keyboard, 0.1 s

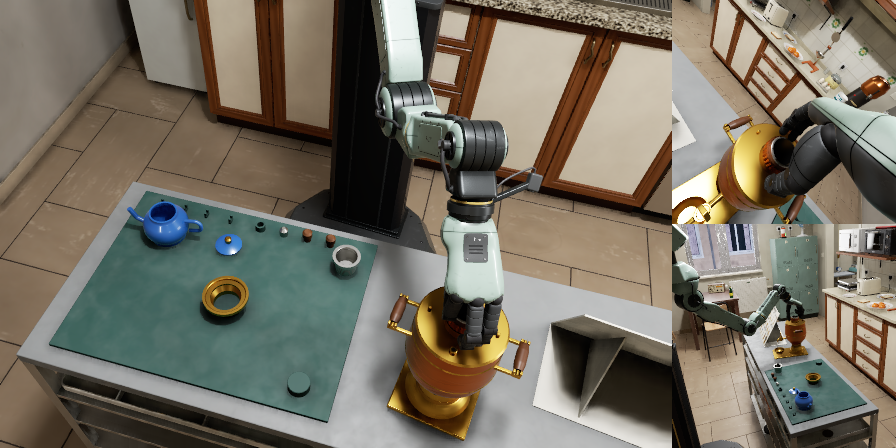R 235 807 499, -1 100 0, 2 0 -100, 74, tips 19 10 149, 31 103 150, 8 103 150, -13 48 80. Base. Camera 1093, 3 77 64, 100 -4 0

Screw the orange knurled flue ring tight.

> q8 x1
